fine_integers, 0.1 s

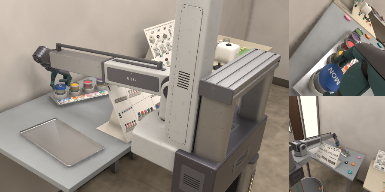R 831 -93 81, 0 0 -100, -17 -99 0, 68, tips 15 6 122, 24 89 123, 6 89 123, -8 29 75, -19 32 69. Base. Camera -549 1120 914, 51 -74 -44, -80 -59 6
83086,-9279,8065,-31288,2688,58,6807,1457,594,12152,2411,8880,12292,623,8922,12307,-845,2939,7537,-1854,3189,6859,0,0,0

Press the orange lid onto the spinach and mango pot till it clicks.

83075,-9270,8080,-31288,2689,57,6807,1465,606,12149,2405,8877,12313,617,8981,12308,-858,3071,7754,-1809,3258,7031,2,14,0
